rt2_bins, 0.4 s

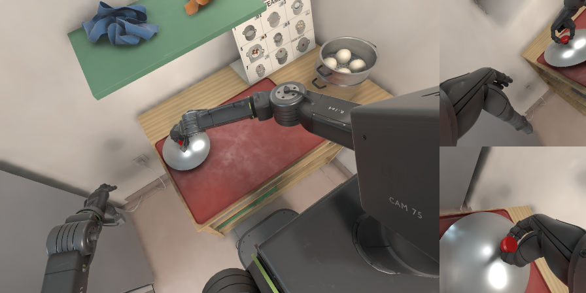R 599 140 76, 0 0 -100, 87 49 0, 27, tips 13 19 104, 21 59 105, 5 57 106, -9 36 47, -18 35 43. L 449 406 208, 9 -2 -100, -99 14 -9, 81, tips 13 10 103, 18 -89 104, 3 -90 105, -11 -90 102, -24 -88 86. Base. Camera 133 146 793, 44 -15 -89, -53 -84 -13

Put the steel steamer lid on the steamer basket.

0 128 127 147 128 128 128 219 128 128 128 128 128 128 128 128 128 128 128 128 128 128 128 128 128 128 128 128 128 0 128 128 128 128 128 128 128 128 128 128 128 128 128 128 128 128 128 128
